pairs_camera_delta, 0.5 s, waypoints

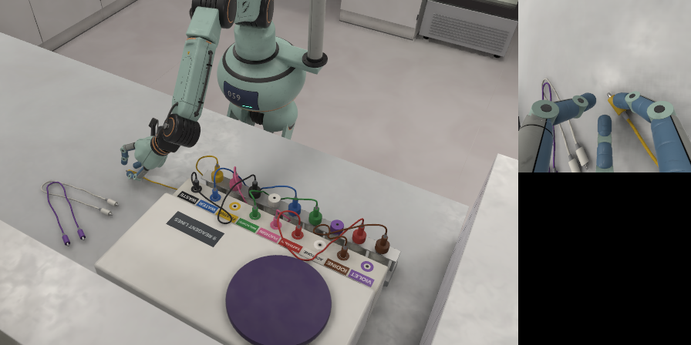R -364 -17 1426, -67 35 65, 67 66 33, 24, tips 0 -20 146, 17 10 147, -17 10 147. Base. Camera 1027, 1 -71 -70

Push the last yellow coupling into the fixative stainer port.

position x=+1 y=+3 z=+2 rotation rx=+0.3 ry=-0.4 rz=+1.1 grip=+1 thumb thumb_x=+0 thumb_y=+0 thumb_z=+0 index index_x=+0 index_y=+0 index_z=+0 middle middle_x=+0 middle_y=+0 middle_z=+0 | base forward=+0 left=+0 turn_left=+0.0
